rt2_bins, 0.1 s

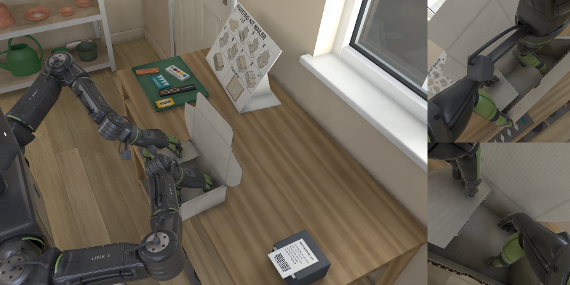R 531 -41 816, 1 0 -100, 100 5 1, 77, tips 12 0 124, 21 93 126, 4 91 125, -12 94 122, -27 95 107. L 484 83 876, 19 0 -98, -97 18 -19, 96, tips 15 9 124, 22 -103 125, 2 -107 124, -13 -104 122, -27 -101 104. Base. Camera 215 -768 1843, 34 62 -71, 89 -46 2

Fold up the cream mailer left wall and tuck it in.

0 128 128 128 128 128 128 53 128 128 128 128 128 128 128 128 128 128 128 128 128 128 128 128 128 128 128 129 128 0 128 129 128 128 128 128 129 128 128 128 128 128 128 128 128 128 128 128
